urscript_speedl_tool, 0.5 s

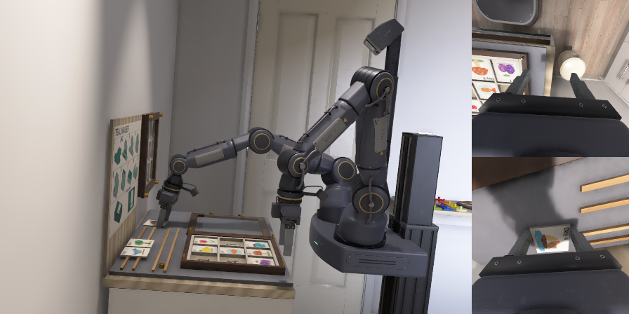R -236 465 1762, -20 98 2, -10 0 -99, 76. L 161 373 1258, -1 100 1, 3 1 -100, 81. Base. Camera 1332, 1 11 99, 100 -8 0

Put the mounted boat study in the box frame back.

speedl(in_tool([-0.009, 0.000, -0.042, 0.00, 0.00, 0.00]), a=5) # right
rq_move(89) # right
speedl(in_tool([0.000, 0.000, 0.000, 0.00, 0.00, 0.00]), a=5) # left
rq_move(68) # left
set_base([0.000, 0.000, 0.000])
